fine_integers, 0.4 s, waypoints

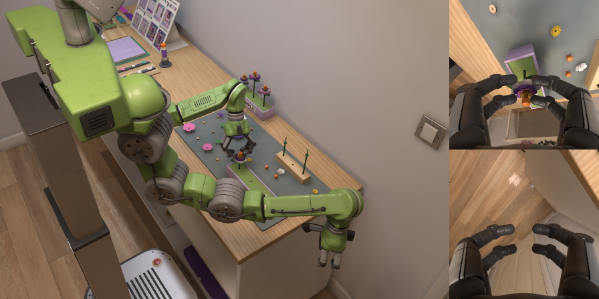R 444 -552 124, 0 0 -100, 72 70 0, 25, tips 19 -21 131, 18 20 131, -18 20 131, -18 -20 131. L 487 -47 118, -11 -30 -95, 93 -36 0, 20, tips 18 18 131, 18 -18 131, -18 -19 131, -18 19 130. Base. Camera -178 -898 1180, 42 59 -69, 82 -57 0
44399,-55176,12447,12235,28921,0,2529,1857,-2099,13088,1842,2030,13089,-1842,2019,13079,-1842,-2028,13059,48724,-4718,11837,24208,16554,-3929,2038,1843,1846,13062,1842,-1791,13073,-1842,-1918,13091,-1842,1866,13023,0,0,0

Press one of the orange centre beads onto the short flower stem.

44415,-55170,12433,12235,28922,3,2530,1865,-2165,13083,1842,2019,13096,-1842,2028,13072,-1842,-2009,13057,48721,-4712,12064,24213,16558,-3928,2154,1844,1861,13101,1842,-1833,13073,-1842,-2016,13119,-1842,2017,13100,15,8,-3
